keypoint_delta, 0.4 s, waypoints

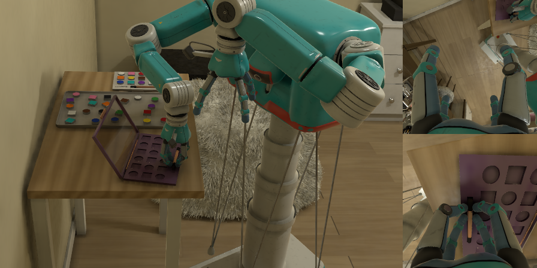R -23 888 1304, -1 100 -5, -65 4 76, 16, tips 0 -14 123, 16 0 123, 0 15 123, -15 0 123. L 86 552 1045, 0 100 0, -54 0 84, 126, tips 0 73 123, 73 0 123, 0 -73 123, -73 0 123. Base. Camera 911, 3 52 85, 100 -6 0

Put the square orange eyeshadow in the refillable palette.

R496481502514502502492499526t500492500i506500500m500508500r492500500 L500500500 B500500500
